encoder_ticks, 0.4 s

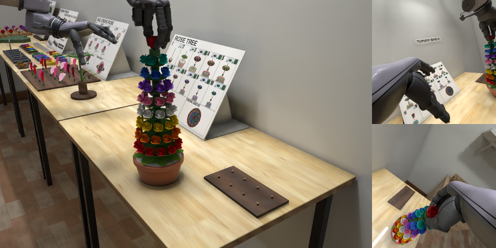R joints 16 -2 78 -39 -93 87, 489 -365 342, 0 0 -100, 2 -100 0, 27, tips 15 24 125, 22 65 125, 5 66 125, -12 43 55, -28 41 51. L joints 1 -5 78 74 -41 -68, 496 35 257, 31 -59 -75, -76 32 -56, 96, tips 15 12 123, 26 -105 124, 5 -106 125, -16 -106 122, -40 -102 103. Torso joints 727. Base. Camera 118 -1032 468, 52 76 -39, 83 -56 0
2231,2030,2936,1609,991,3037,27,15,24,125,22,65,125,5,66,125,-12,43,55,-28,41,51,2065,1986,2931,2892,1582,1273,96,15,12,123,26,-105,124,5,-106,125,-16,-106,122,-40,-102,103,727,0,0,2048

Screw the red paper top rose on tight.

2294,2032,2848,1620,894,3200,12,16,35,123,22,62,124,5,62,123,-12,43,56,-28,40,51,2065,1986,2930,2892,1581,1273,96,15,12,123,26,-105,124,5,-106,125,-16,-106,122,-40,-102,103,727,0,0,2048
